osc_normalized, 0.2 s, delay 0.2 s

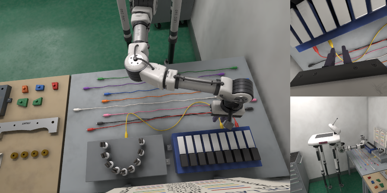R 726 358 97, 15 0 -99, 2 -100 0, 22. Base. Camera 945 106 824, -38 -10 -92, -10 99 -6

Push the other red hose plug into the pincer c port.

[0.044, -0.319, -0.002, 0.007, -0.006, -0.185, 0.61, 0.000, 0.000, 0.000]
